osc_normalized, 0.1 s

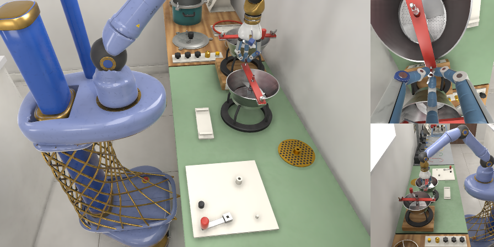R 563 153 206, 1 0 -100, -73 69 -1, 9, tips 0 -14 146, 10 5 145, -11 6 146. Base. Camera 234 -757 755, 6 71 -70, 100 -9 -1

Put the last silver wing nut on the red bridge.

[0.001, 0.001, -0.005, 0.001, 0.001, -0.111, 1.00, 0.000, 0.000, 0.000, 0.000, 0.000, 0.000, 0.000, 0.000, 0.000, 0.000, 0.000, 0.000]
